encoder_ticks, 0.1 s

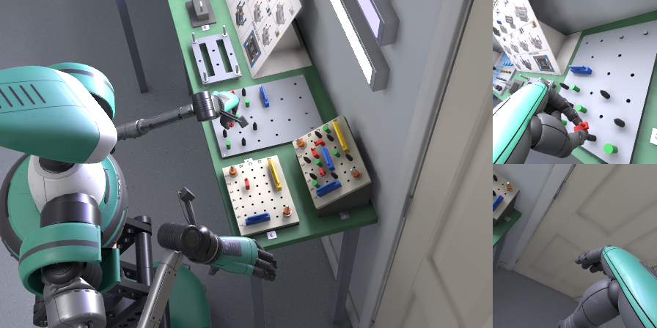R joints 101 84 -71 144 -100 87 -120, 350 -225 341, 0 0 -100, 100 0 0, 96, tips 15 -12 123, 21 106 124, 4 106 125, -13 107 122, -28 104 102. L joints -4 17 0 127 -18 -103 52, 378 340 80, -5 5 -100, -56 -83 -1, 0, tips 15 -35 124, 17 -55 125, 6 -45 63, -10 -41 57, -22 -41 51. Torso joints 333. Base. Camera 336 -831 1652, 4 55 -84, 99 -14 -4
3198,3001,1237,3686,915,3035,682,96,15,-12,123,21,106,124,4,106,125,-13,107,122,-28,104,102,2002,2236,2045,3495,1845,881,2645,0,15,-35,124,17,-55,125,6,-45,63,-10,-41,57,-22,-41,51,333,0,0,2048

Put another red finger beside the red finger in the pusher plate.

3198,3000,1237,3685,915,3036,682,96,15,-12,123,21,106,124,4,106,125,-13,107,122,-28,104,102,1957,2288,2077,3533,2033,995,2471,0,17,-46,120,18,-44,121,6,-45,63,-10,-43,56,-21,-41,51,333,0,0,2048
